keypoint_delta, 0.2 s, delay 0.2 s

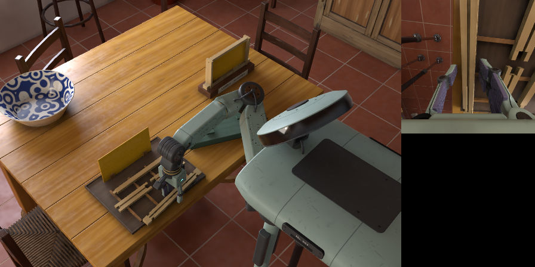R -84 1370 961, 0 100 0, -77 0 64, 47. Camera 1406, 1 74 68, 100 -1 0

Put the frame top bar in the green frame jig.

R500500500469499525531500474
